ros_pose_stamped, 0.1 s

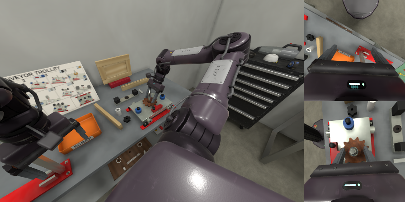R 340 -523 91, 20 46 -86, 92 -39 0, 58. L 371 -62 223, 0 0 -100, 0 100 0, 110. Camera 92 -78 537, 34 -65 -68, -89 -46 0
right_pose: {position: {x: 0.3405, y: -0.5230, z: 0.0909}, orientation: {x: -0.806, y: -0.531, z: -0.217, w: 0.144}}
right_gripper: {position: 0.0579}
left_pose: {position: {x: 0.3705, y: -0.0617, z: 0.2225}, orientation: {x: 0.000, y: -1.000, z: -0.001, w: 0.001}}
left_gripper: {position: 0.1100}

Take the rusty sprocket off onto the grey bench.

right_pose: {position: {x: 0.3404, y: -0.5230, z: 0.0891}, orientation: {x: -0.807, y: -0.531, z: -0.217, w: 0.143}}
left_pose: {position: {x: 0.3706, y: -0.0615, z: 0.2224}, orientation: {x: 0.000, y: -1.000, z: 0.000, w: 0.001}}
